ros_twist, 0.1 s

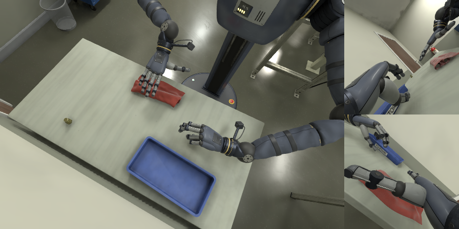R 445 -189 897, 33 7 -94, 92 20 34, 96, tips 122 2 32, 27 144 97, 4 153 102, -18 145 97, -40 123 85. L 577 28 932, 30 -77 -56, -5 57 -82, 44, tips 15 -17 124, 24 -76 125, 6 -76 125, -10 -40 66, -21 -39 59. Camera 756 48 1536, -33 -16 -93, -54 84 5

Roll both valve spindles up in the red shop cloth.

right_twist: {linear: {x: -0.032, y: 0.026, z: -0.104}, angular: {x: 0.17, y: -0.66, z: 0.04}}
right_gripper: {position: 0.096}
right_thumb: {thumb_x: 0.000, thumb_y: 0.000, thumb_z: 0.000}
right_index: {index_x: 0.000, index_y: 0.000, index_z: 0.000}
right_middle: {middle_x: 0.000, middle_y: 0.000, middle_z: 0.000}
right_ring: {ring_x: 0.000, ring_y: 0.000, ring_z: 0.000}
right_little: {little_x: 0.000, little_y: 0.000, little_z: 0.000}
left_twist: {linear: {x: 0.000, y: 0.000, z: 0.000}, angular: {x: 0.00, y: 0.00, z: 0.00}}
left_gripper: {position: 0.044}
left_thumb: {thumb_x: 0.000, thumb_y: 0.000, thumb_z: 0.000}
left_index: {index_x: 0.000, index_y: 0.000, index_z: 0.000}
left_middle: {middle_x: 0.000, middle_y: 0.000, middle_z: 0.000}
left_ring: {ring_x: 0.000, ring_y: 0.000, ring_z: 0.000}
left_little: {little_x: 0.000, little_y: 0.000, little_z: 0.000}
